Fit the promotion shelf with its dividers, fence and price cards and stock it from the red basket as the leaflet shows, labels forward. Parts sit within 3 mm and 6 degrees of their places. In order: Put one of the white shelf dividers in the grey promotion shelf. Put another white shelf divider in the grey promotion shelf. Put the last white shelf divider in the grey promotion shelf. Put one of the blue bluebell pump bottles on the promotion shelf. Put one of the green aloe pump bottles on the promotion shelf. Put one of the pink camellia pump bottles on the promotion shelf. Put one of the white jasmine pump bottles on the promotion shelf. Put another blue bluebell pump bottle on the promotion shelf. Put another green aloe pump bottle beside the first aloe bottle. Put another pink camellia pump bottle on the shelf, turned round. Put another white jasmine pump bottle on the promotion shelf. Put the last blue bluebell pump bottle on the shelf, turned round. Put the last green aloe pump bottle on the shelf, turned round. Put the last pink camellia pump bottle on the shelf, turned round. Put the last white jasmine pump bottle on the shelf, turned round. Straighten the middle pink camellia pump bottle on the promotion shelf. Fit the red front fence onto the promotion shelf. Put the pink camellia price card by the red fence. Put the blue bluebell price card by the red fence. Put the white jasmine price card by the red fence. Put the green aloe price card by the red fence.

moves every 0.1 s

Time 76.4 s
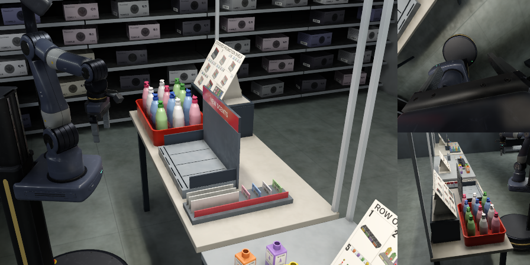C525 R409656579499600500492500400110e344589631

R500500500500500500460
R504502501500500500460
R510506503500499500460
R519513505500497500460
R528519509500496500460
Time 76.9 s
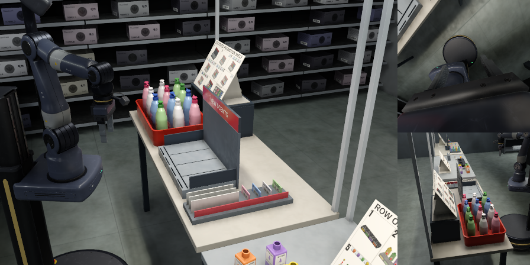C525 R415660581499600499495499400074e346588629

R536523511500496500460
R541526513500495499460
R543528513501495499460
R542528513501495500500
R542527513500495499500
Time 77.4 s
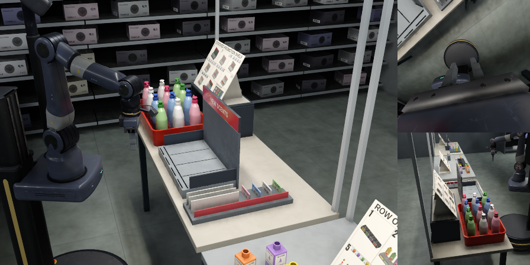C525 R437675589499600500504500400029e363588619

R543527513500495499500
R542527513500495499500
R543528513500495499500
R542528513501495499500
R542528513501495499500
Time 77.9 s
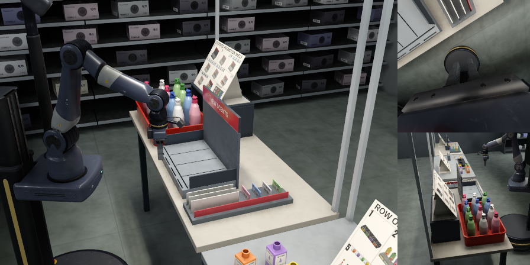C525 R458689596499600500513500401021e386593614

R543528513500495499500
R543527513500495499500
R543528513500494499500
R542528513500494499500
R541527513500495499500
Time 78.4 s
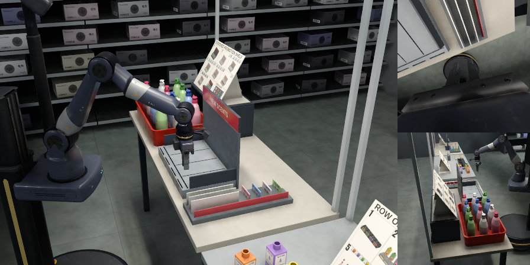C525 R484706604499600500524500403021e409605614

R542527513500495499500
R541529512501495499500
R539531511501495499500
R532534509500496499500
R523535507500497499500
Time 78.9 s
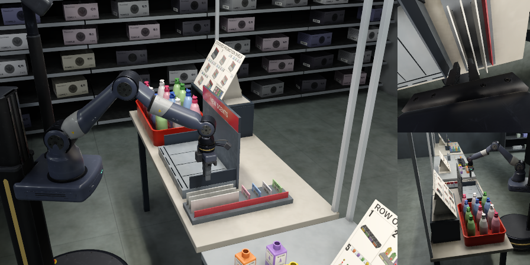C525 R504723611499600500532500405021e428624616

R514531504
R506522501
R501512499
R499505499
hold
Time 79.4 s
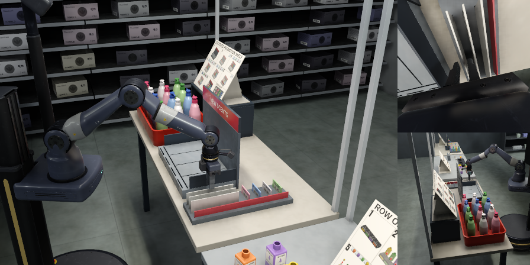C525 R507732612500600500532500405021e434631616

hold
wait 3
R499498499
hold
hold
R499500500500500500503
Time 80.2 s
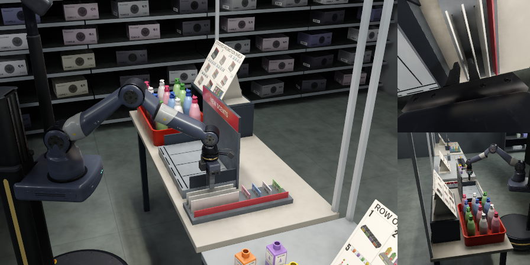C525 R507732611500600500532500405021e434631616

R499505501
R500511501500500500495
R500517500
R499520500
R499518500
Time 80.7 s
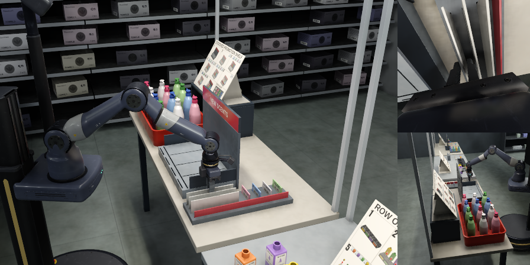C525 R507740612500600500532500405019e436635616

R499514500
R499507499
hold
hold
R499499500500500500482
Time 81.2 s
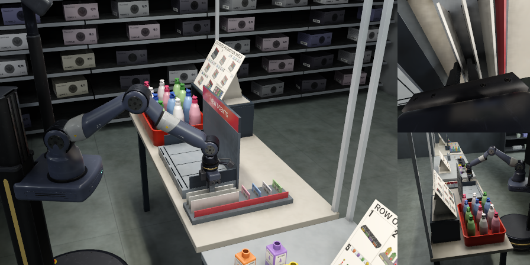C525 R507743612500600500532500405019e437637616

hold
hold
hold
hold
hold
R499492500
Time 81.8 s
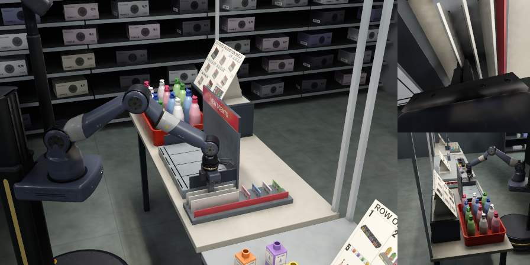C525 R507743612500600500532500405003e437637616

R499483500
R499472500
R500464499
R500456500
R499453502
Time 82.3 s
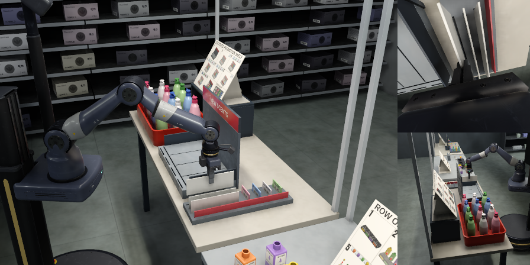C525 R507724612500600500532500405003e432629616

R496463512
R494475523
R491488537501500500500
R489495548502500500500
R488499553502500500500
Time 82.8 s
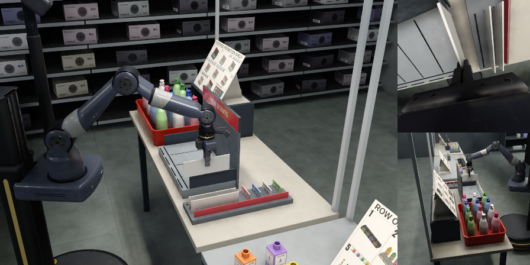C525 R503715630500600502532501405003e427621624

R488499552503500500500
R487500552
R487499552502500500500
R487499553502500500500
R488499554503500499500
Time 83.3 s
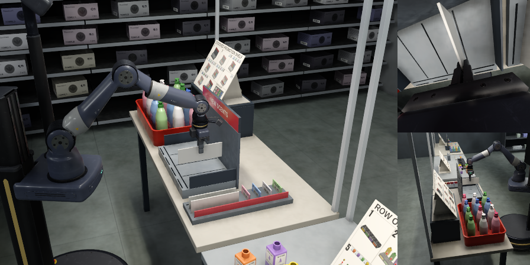C525 R496716659500600505532505405003e423619637

R488499552
R487498553502500500500
R487499553503500500500
R487499553
R487499553502499500500
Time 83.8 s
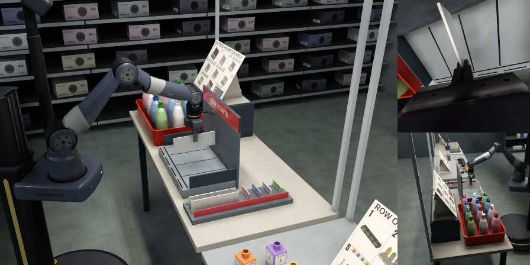C525 R489715689501600509532508406003e420620650

R488500552503499500500
R489507545
R490514537502500499500
R493523524
R496528513
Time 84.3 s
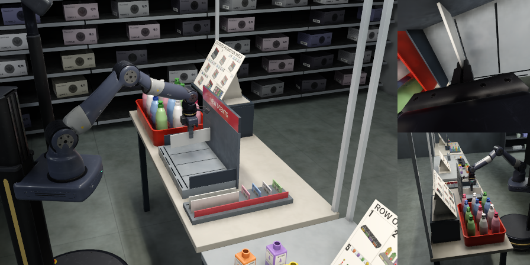C525 R484724709501599511533510406003e420626661

R498526504
R499518500
R499509498
R499502498
hold
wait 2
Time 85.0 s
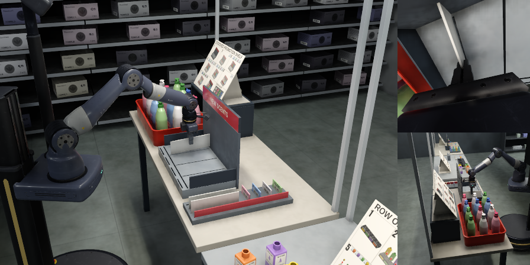C525 R484731710501599512533511406003e422631663

R498499498501501500500
R497501498
R498502499
R499503499
R499503497
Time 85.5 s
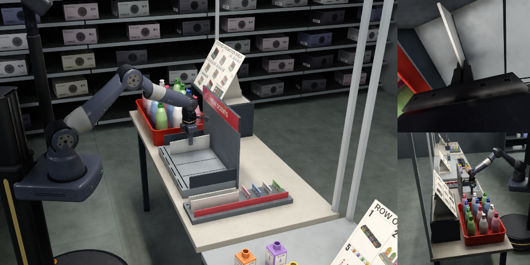C525 R483732709500599512532512406003e422631663

R498503497499500499500
R496503498497500498500
R496502500496500499500
R497502500495500500500
R498503501495500500500
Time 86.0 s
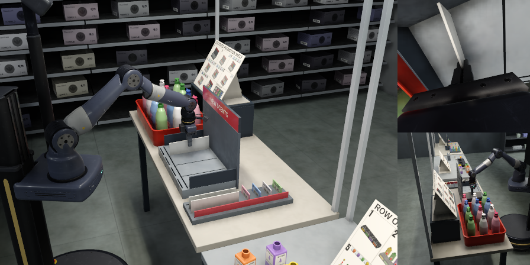C525 R483734709502600506532505405003e421632665

R499503501496500501500
R499504500496501502500
R500504501497501501500
R500504500497500501500
R500504500
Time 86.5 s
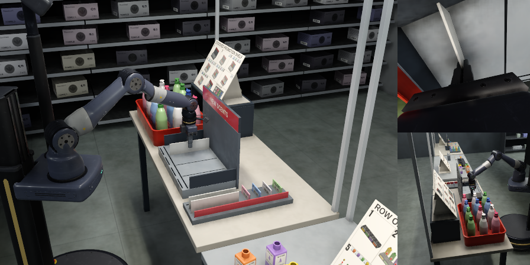C525 R483736710500600499532499405003e423636668

R500504500
hold
hold
R499499499500500500500
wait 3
R500499499500500500517
hold
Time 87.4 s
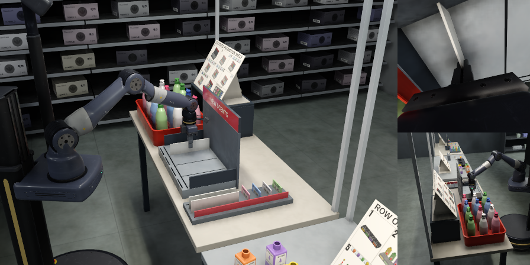C525 R483736710501600499532499405003e423637668

hold
hold
hold
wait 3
R498493500
R498485499
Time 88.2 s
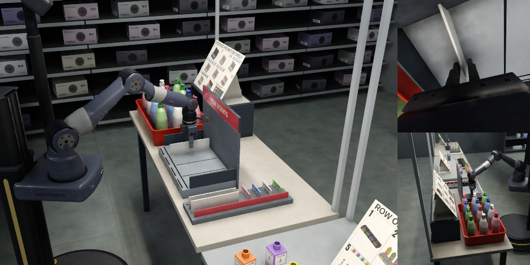C525 R483735710500600499532499405020e423636668

R499476496
R501471490
R504478476
R507489462
R509496452
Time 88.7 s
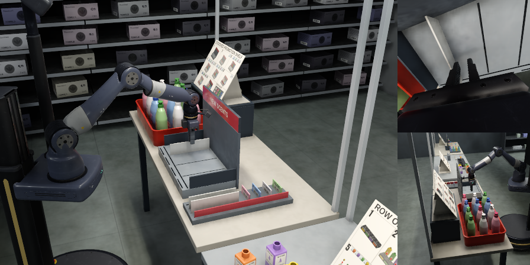C525 R485725700500600499532499405020e421628661

R511498447
R511499445
R511499446
R511499444
R511499446
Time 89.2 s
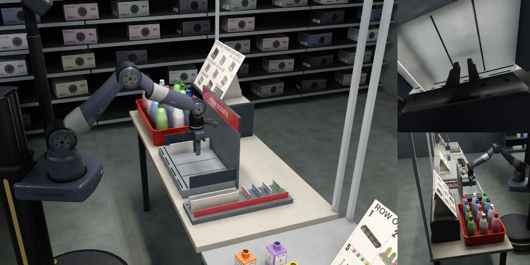C525 R493725668500600500532500405020e424623646

R511499445
R511499445
R511499446
R511499445
R510499445
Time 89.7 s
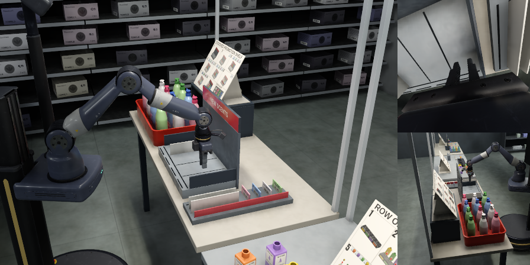C525 R499725641500600500532500405020e428623631

R510499445
R511499446
R511500445
R510502449
R509505456
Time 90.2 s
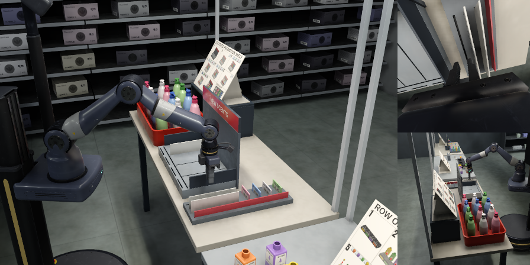C525 R507726610500600500532500405020e431628617

R505510471
R502513486
R500509496
hold
hold
hold
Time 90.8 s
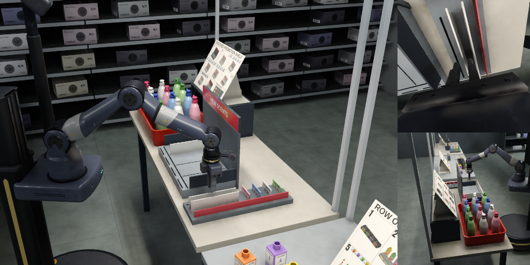C525 R508730604500600499532499405020e434632612

R502506500500500500503
R504514501
R502521501501500500496
R500522500
R499520500
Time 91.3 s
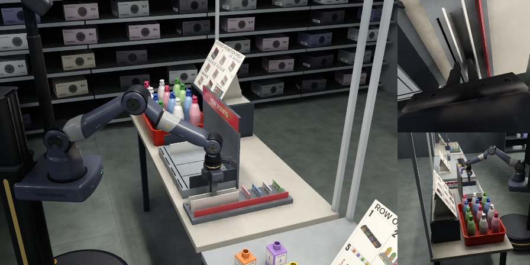C525 R509738604500600500532500405018e437637612

R499516500
R499509500
hold
hold
R499499500500500500482
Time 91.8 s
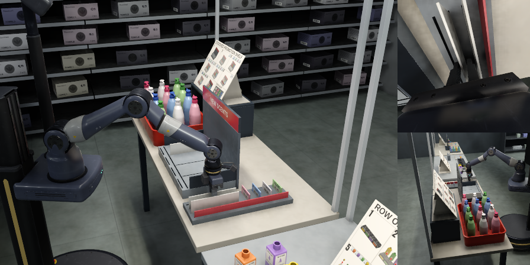C525 R509743605500600500532500405018e438640612

hold
hold
hold
hold
hold
R499492499
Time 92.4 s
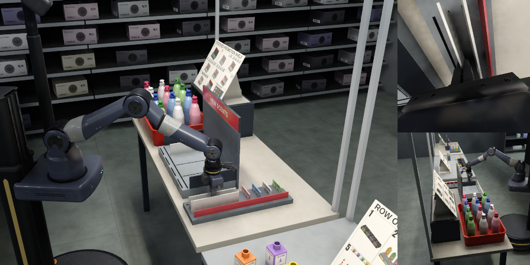C525 R509743605500600500532500405003e438640612

R499484499
R500475500
R500467500
R499458500
R499454501
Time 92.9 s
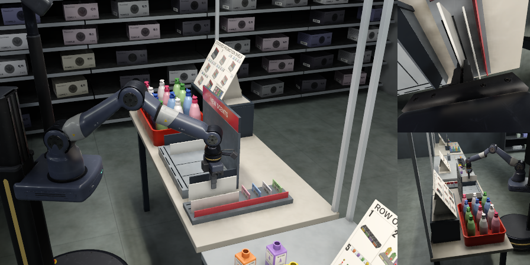C525 R509726605500600500532500405003e434632612

R498460508
R496471518
R493485531501500500500
R491494542502500500500
R490498549503500500500
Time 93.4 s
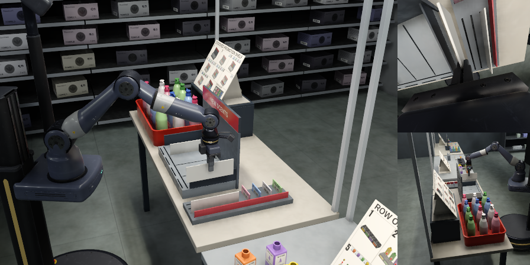C525 R507716617500600501532501405003e429624619

R489499551503500500500
R489499550503500499500
R489499551
R490499550502500500500
R490499550503500500500
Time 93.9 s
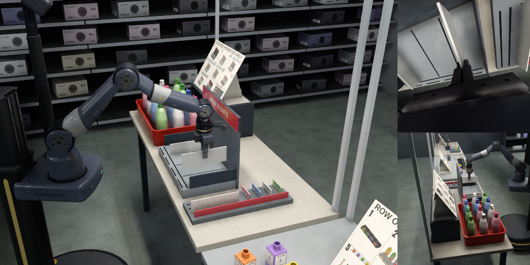C525 R500716648501600506532505405003e425620631

R489499551503500500500
R489499550503500499500
R489499550
R489500549503499500500
R491508544
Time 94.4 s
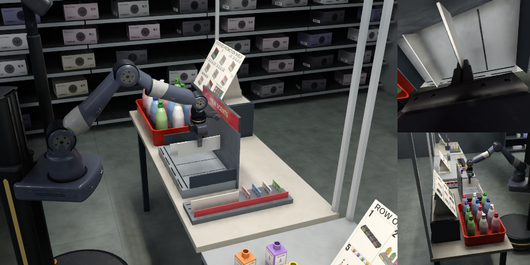C525 R495716676501599511533510406003e423620643

R493517533502500500500
R495524519
R496527509
R498524503
R499518500
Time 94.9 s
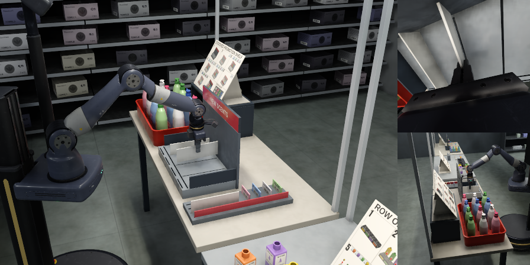C525 R493730684501599512532511406003e426627650

R499508499
hold
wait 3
R499499499
R498499499501500500500
R497501499
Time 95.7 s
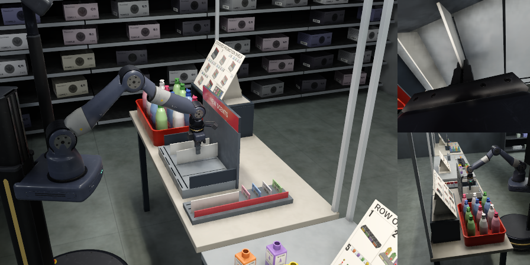C525 R493731684501599512532511406003e426628650

R498503498
R499503498
R499502497500500499500
R498503497499500498500
R496503497497500498500
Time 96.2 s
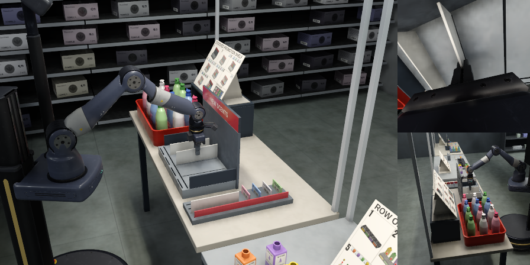C525 R492732684500599512532511406003e427628650

R495505499496500498500
R497503501496500498500
R499503501496500500500
R500503501496500501500
R500503501496500501500
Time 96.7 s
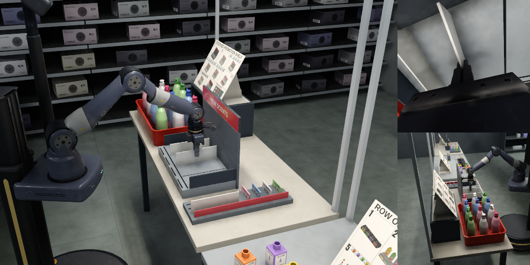C525 R492735684502600504532503405003e427630653

R500503501496500501500
R500504501497500501500
R500504500
R499504499
R499502499
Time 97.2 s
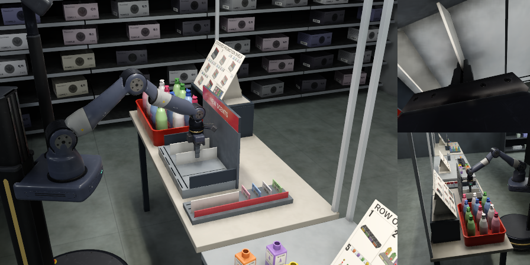C525 R492737685500600499532499405003e428633655

hold
hold
R499499499
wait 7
R499499499500500500517
hold
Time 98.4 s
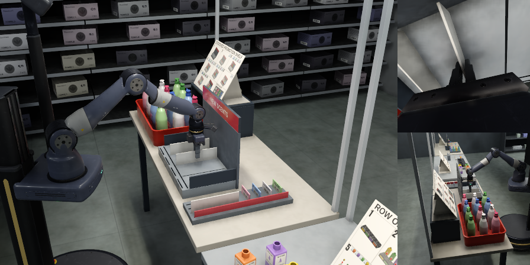C525 R492737685500600499532499405014e428633654

hold
hold
hold
hold
R499493499
R499486499
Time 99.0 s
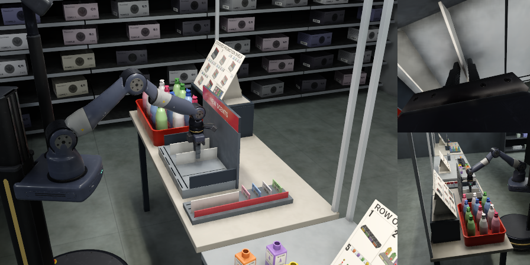C525 R492736685500600499532499405020e427632654

R500478497
R501473493
R503477481
R505487467
R508495455
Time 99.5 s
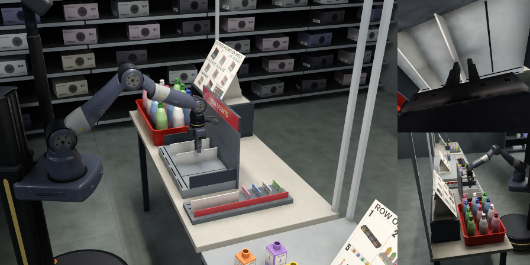C525 R494725676500600499532499405020e425626649

R509498450
R509499448
R509499448
R509499447
R509499447
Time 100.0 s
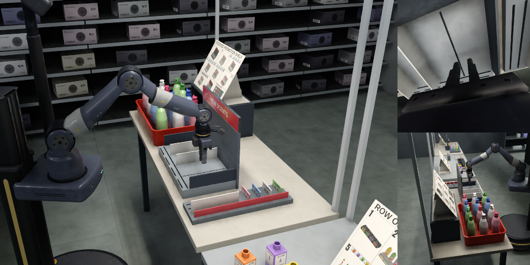C525 R500725649500600500532500405020e428624635

R510499447
R510499447
R509499449
R509500448
R509499448
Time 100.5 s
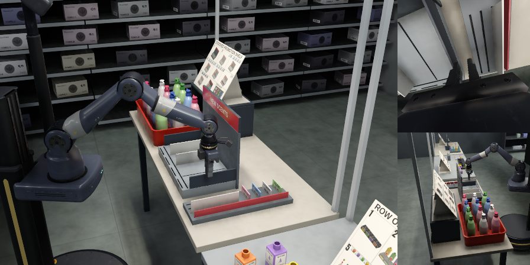C525 R505725623500600500532500405020e431627621

R509500448
R509503453499500499500
R507506460
R504510474
R501512488
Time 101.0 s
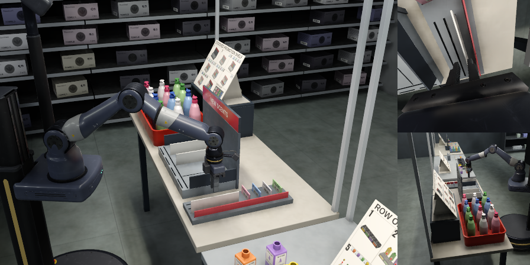C525 R511728598500600499532499405020e435634609

R500508497
hold
hold
R499499500
R499501500500500500503
R501507500501500500500
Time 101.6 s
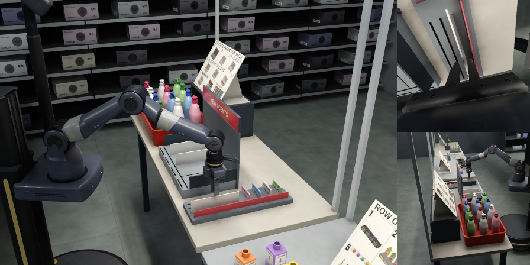C525 R511730597500600499532499405022e435635609

R502513500501500500496
R501518500
R500522501
R499521500
R499517500
